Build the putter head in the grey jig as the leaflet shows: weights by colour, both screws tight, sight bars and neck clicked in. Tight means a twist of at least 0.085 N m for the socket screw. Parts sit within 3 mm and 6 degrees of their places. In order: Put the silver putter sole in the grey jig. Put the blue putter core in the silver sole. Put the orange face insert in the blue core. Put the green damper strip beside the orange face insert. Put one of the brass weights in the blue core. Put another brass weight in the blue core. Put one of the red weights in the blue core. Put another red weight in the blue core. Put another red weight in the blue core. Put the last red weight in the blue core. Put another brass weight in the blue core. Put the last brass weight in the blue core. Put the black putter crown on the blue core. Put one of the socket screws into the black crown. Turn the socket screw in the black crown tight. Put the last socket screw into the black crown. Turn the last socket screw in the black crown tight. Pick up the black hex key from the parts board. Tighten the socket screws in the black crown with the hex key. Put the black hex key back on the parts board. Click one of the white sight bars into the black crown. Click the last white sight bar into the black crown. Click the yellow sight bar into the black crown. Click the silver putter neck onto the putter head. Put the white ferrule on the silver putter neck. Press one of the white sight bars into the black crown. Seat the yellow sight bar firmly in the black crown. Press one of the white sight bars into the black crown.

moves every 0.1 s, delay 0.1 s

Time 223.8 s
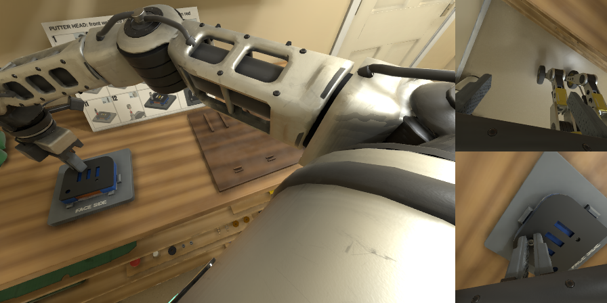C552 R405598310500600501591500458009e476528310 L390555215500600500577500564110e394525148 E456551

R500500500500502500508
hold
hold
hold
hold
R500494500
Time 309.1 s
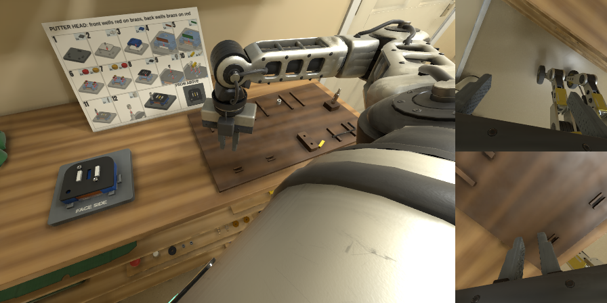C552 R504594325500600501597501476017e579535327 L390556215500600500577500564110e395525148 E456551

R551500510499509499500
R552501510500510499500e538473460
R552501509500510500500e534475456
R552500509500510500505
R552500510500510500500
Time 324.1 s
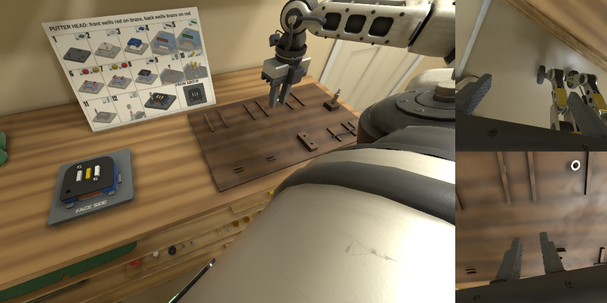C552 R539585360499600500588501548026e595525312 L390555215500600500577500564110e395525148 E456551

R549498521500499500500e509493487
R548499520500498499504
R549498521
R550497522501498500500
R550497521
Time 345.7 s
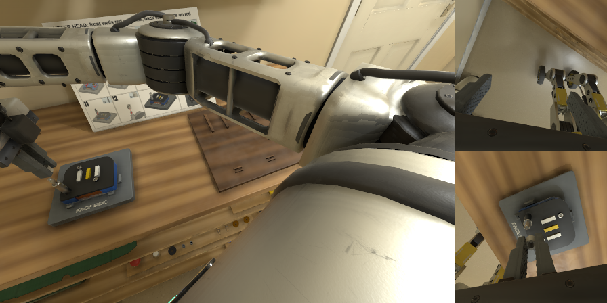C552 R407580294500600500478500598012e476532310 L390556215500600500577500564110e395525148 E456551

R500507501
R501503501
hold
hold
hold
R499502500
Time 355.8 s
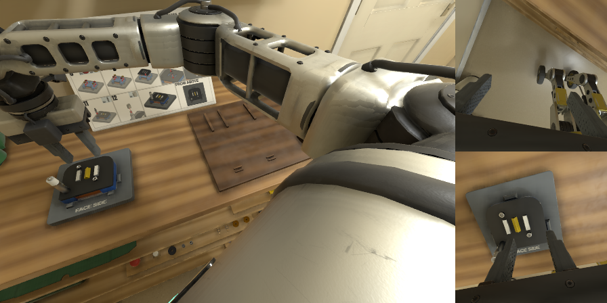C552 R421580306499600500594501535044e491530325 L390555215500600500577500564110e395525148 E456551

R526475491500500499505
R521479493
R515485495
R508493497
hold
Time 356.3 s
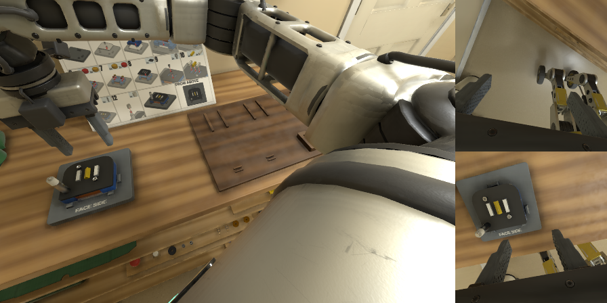C552 R433568302499600501594500535060e499524330 L390555215500600500577500564110e394525148 E456551

hold
hold
hold
R497502500500496500500
R494504501499491499496
R490508502499484498500
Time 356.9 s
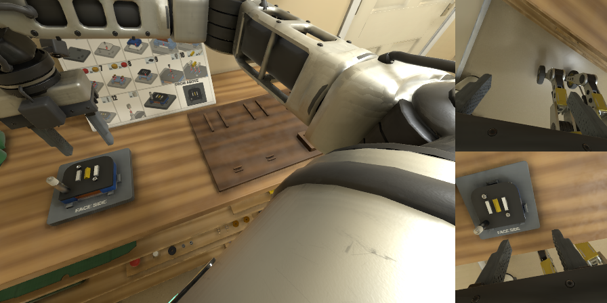C552 R432569302500600500591500541056e498525330 L390555215500600500577500564110e394525148 E456551

R486512502499476498495
R481516502499469498500
R478518503499464497495
R477518504499462497500
R477518504498462497495
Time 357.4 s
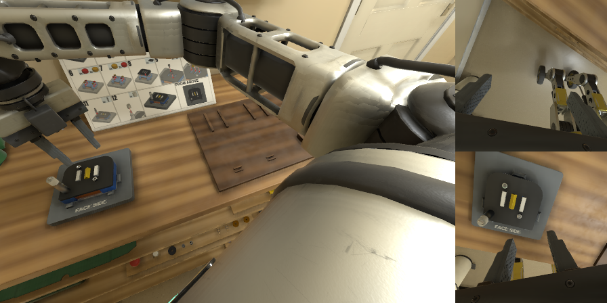C552 R423576303506600499559497581046e490528325 L390555215500600500577500564110e395525148 E456551

R479519504498463497500
R480519503499463497497
R483520503499463498500
R487521502499464498500
R493520501499469498500
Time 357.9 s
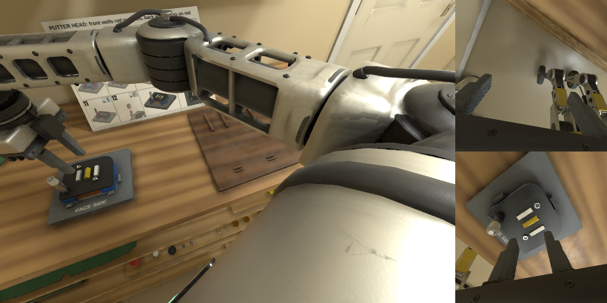C552 R413587305512599502493499600038e479531313 L390555215500600500577500564110e395525148 E456551

R496517501499476498500
R499514501499487499500
R500512500500496500500
R500507500
hold
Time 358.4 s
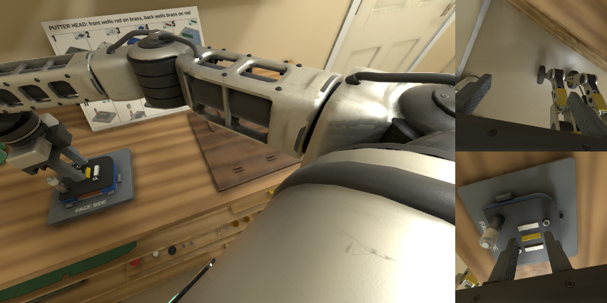C552 R412595305513599505465500594038e476535309 L390555215500600500577500564110e394525148 E456551

hold
R500500500
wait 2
R500502500
R501505500
R501507501
R500506501
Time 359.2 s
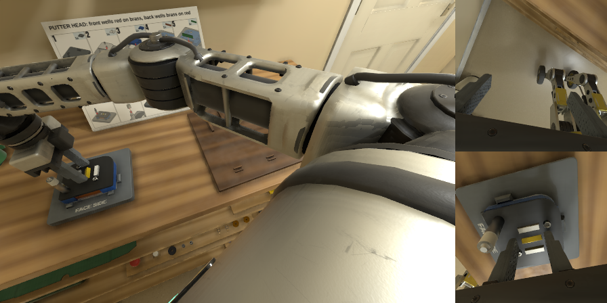C552 R412596305513599505465500594038e476536309 L390555215500600500577500564110e395525148 E456551

hold
R500501500
R501500500500500500462
hold
R500500500
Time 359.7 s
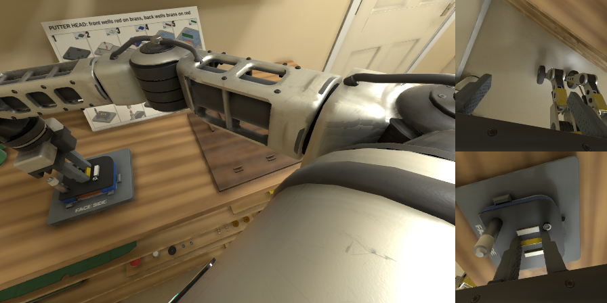C552 R412598306513599505465500594029e476537309 L390555215500600500577500564110e395525148 E456551

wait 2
R500499500
R500499500500500501500
R500499500498500505500
R500499500496500511500
R501499500494500514500
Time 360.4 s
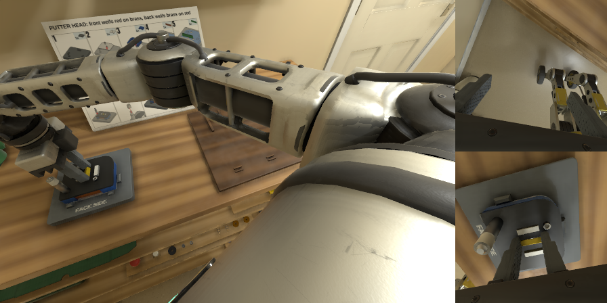C552 R412597306505600502465500594029e480537315 L390555215500600500577500564110e395525148 E456551

R501499500494500515500
R500499500494500516500
R500499500493500516500
R501499500494500515500
R500499500495500513500
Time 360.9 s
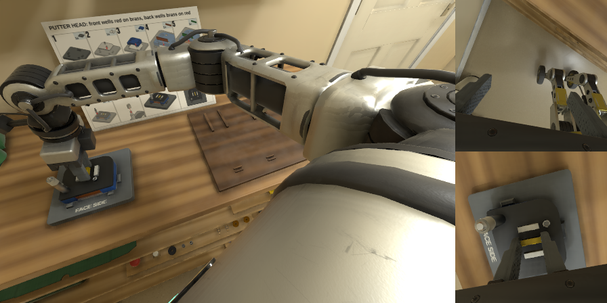C552 R412597306478597492465500594029e493540325 L390555215500600500577500564110e394525148 E456551

R500499500496500510500
R500500500497500507500
R500500500498500504500
hold
hold
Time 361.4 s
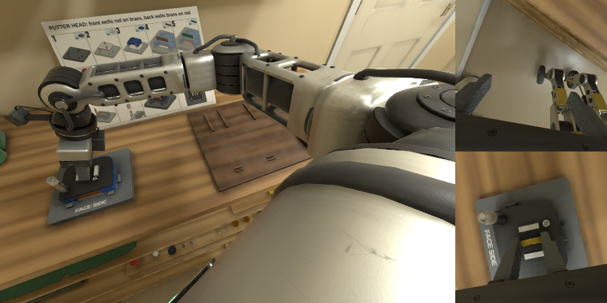C552 R412596306465593486465501594029e501544330 L390555215500600500577500564110e395525148 E456551

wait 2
R500502500
R500503500
R500503500
R500502501
hold
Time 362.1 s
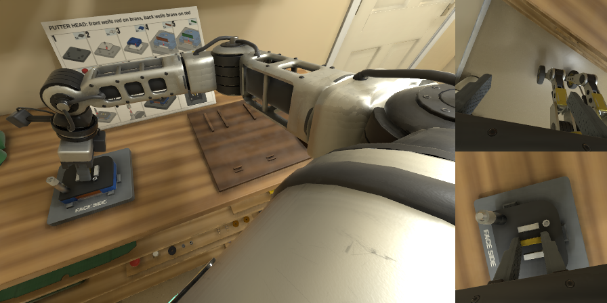C552 R412597306465593486465501594029e501545330 L390555215500600500577500564110e394525148 E456551

hold
hold
R500501500500500500514
R500501500500500500508
hold
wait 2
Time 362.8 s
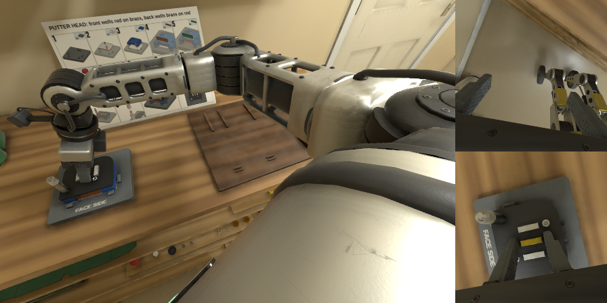C552 R412597306465593486465500594037e501545330 L390555215500600500577500564110e394525148 E456551

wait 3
R501499500501500497500
R501497500503500493500
R500496500505500489500
R500496500506500485500
R500497499506500483500
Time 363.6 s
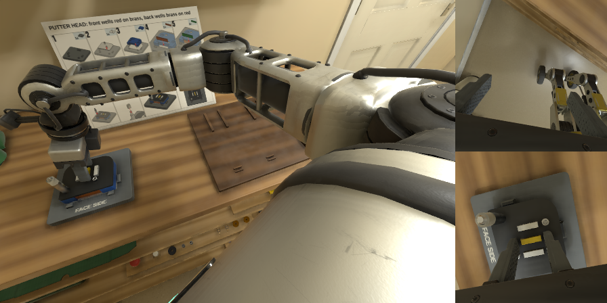C552 R412596306477597491465500594037e497542328 L390555215500600500577500564110e394525148 E456551

R500498499506500484500
R500498500505500488500
R500499500503500492500
R500499500501500496500
R500500500
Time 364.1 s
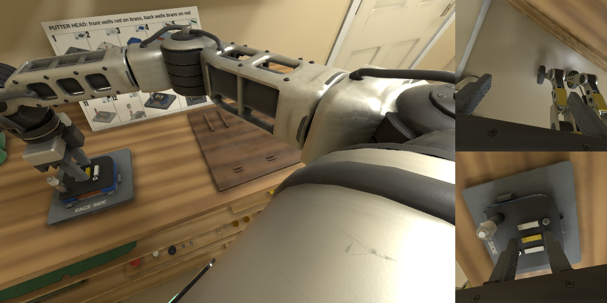C552 R412595306500600499465500594037e484537318 L390555215500600500577500564110e395525148 E456551

hold
R500500500500500500463
hold
hold
hold
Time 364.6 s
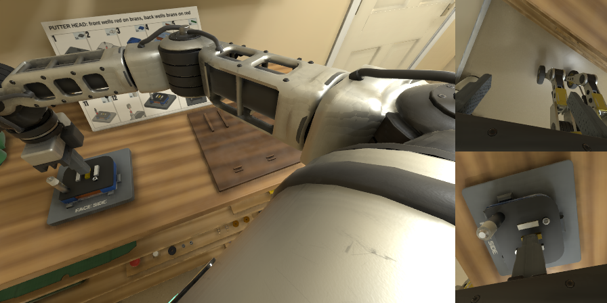C552 R412595306500600499465501594000e484537318 L390555215500600500577500564110e394525148 E456551

R500501500
R499502500
R500504500
R500505500
R500506500
R500505500
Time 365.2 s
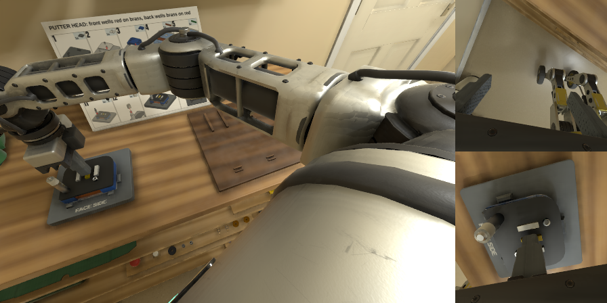C552 R412597306500600499465500594000e483538318 L390555215500600500577500564110e394525148 E456551

R500505500
R500506500
R500505500
R500501500
R501497500
R505495502
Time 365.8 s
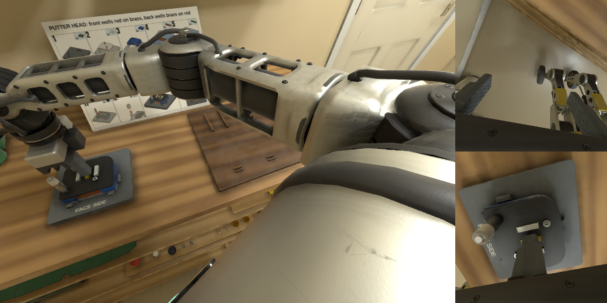C552 R413597306500600499465501594000e484537318 L390555215500600500577500564110e395525148 E456551

R509495504
R510498504
R509501503
R506504502
R502506501
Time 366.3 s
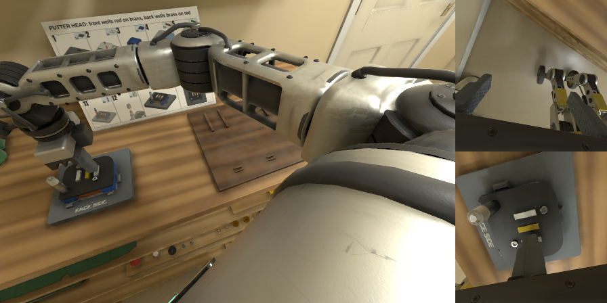C552 R417596307500600499465500594000e488537322 L390555215500600500577500564110e394525148 E456551

R500506500
R500506500
hold
hold
R501503500
R501501500
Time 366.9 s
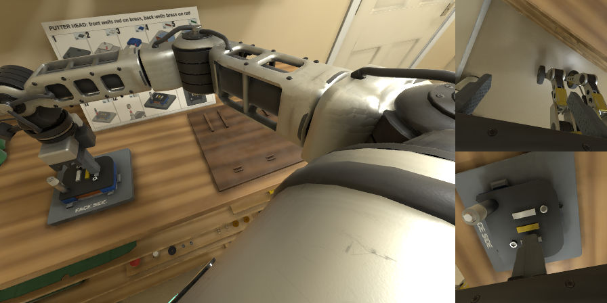C552 R417597308499600500465500594000e488538322 L390555215500600500577500564110e394525148 E456551

R501499500
R500497500
hold
hold
R500499500
